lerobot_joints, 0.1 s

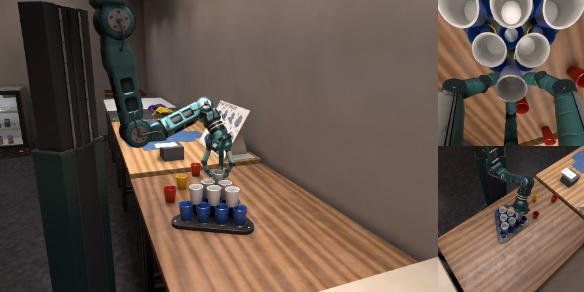R joints -44 1 110 -37 -93 -119, 361 176 930, 0 0 -100, -90 43 0, 44, tips 0 -30 152, 26 15 152, -26 15 151. Torso joints 805. Base. Camera 621 -944 1352, -22 94 -27, 97 23 1
{"j1.pos": -43.6, "j2.pos": 1.4, "j3.pos": 109.7, "j4.pos": -37.0, "j5.pos": -93.5, "j6.pos": -119.1, "grip.pos": 30, "thumb_x.pos": 0.0, "thumb_y.pos": -30.4, "thumb_z.pos": 151.7, "index_x.pos": 26.3, "index_y.pos": 15.2, "index_z.pos": 152.1, "middle_x.pos": -26.0, "middle_y.pos": 15.0, "middle_z.pos": 151.4, "t1.pos": 805.3, "forward.pos": 0.0, "left.pos": 0.0, "turn_left.pos": 0.0}

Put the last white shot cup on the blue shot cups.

{"j1.pos": -43.4, "j2.pos": 1.1, "j3.pos": 109.6, "j4.pos": -36.8, "j5.pos": -92.9, "j6.pos": -118.8, "grip.pos": 20, "thumb_x.pos": 0.0, "thumb_y.pos": -24.6, "thumb_z.pos": 150.1, "index_x.pos": 17.6, "index_y.pos": 9.9, "index_z.pos": 149.5, "middle_x.pos": -17.4, "middle_y.pos": 10.2, "middle_z.pos": 148.5, "t1.pos": 805.4, "forward.pos": 0.1, "left.pos": 0.0, "turn_left.pos": 0.0}
